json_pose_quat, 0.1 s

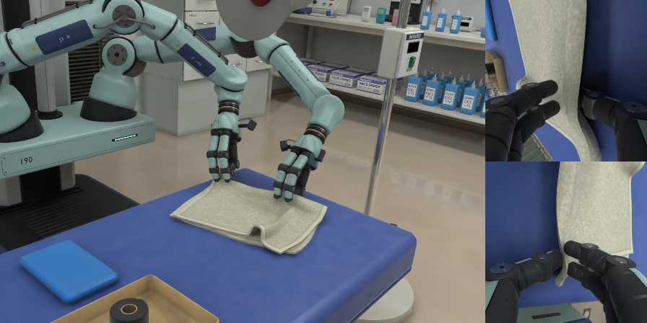R 543 200 39, 40 -46 -79, 14 -83 55, 1, tips 0 -15 175, 15 6 179, -15 11 177. L 740 224 39, 13 -74 -66, -11 65 -75, 18, tips 0 21 177, 15 -20 178, -15 -20 178. Camera 1395 -732 569, -60 71 -36, 74 66 7
{"right": {"position": [0.543, 0.200, 0.039], "rotation": [0.267, 0.939, 0.127, 0.177], "gripper": 0.001, "thumb": [0.000, -0.015, 0.175], "index": [0.015, 0.006, 0.179], "middle": [-0.015, 0.011, 0.177]}, "left": {"position": [0.740, 0.224, 0.039], "rotation": [0.038, -0.080, 0.908, -0.409], "gripper": 0.018, "thumb": [0.000, 0.021, 0.177], "index": [0.015, -0.020, 0.178], "middle": [-0.015, -0.020, 0.178]}}

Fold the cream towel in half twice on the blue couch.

{"right": {"position": [0.543, 0.200, 0.038], "rotation": [0.267, 0.939, 0.127, 0.176], "gripper": 0.000, "thumb": [0.000, 0.009, 0.163], "index": [0.015, -0.017, 0.167], "middle": [-0.015, -0.006, 0.169]}, "left": {"position": [0.751, 0.227, 0.037], "rotation": [0.055, -0.086, 0.907, -0.408], "gripper": 0.016, "thumb": [0.000, 0.020, 0.177], "index": [0.015, -0.018, 0.178], "middle": [-0.015, -0.019, 0.178]}}
